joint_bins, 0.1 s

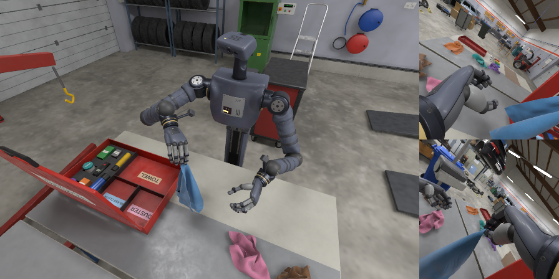R joints 68 35 -43 109 61 -64 10, 586 -54 416, 40 27 -88, 56 68 47, 0, tips 15 45 122, 21 57 126, 4 54 124, -13 50 122, -28 53 109. L joints 12 29 -11 120 32 -45 83, 581 155 274, 45 -84 -30, -88 -47 -1, 41, tips 15 -19 124, 21 -75 126, 4 -75 125, -13 -76 122, -27 -78 109. Torso joints 769. Base. Camera 1011 228 982, -69 -28 -67, -38 92 1

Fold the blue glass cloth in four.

128 129 130 122 145 130 109 0 128 128 128 128 128 128 128 128 128 128 128 128 128 128 128 129 130 123 124 134 132 123 114 128 128 128 128 128 128 128 128 128 128 128 128 128 128 128 128 128 128 128
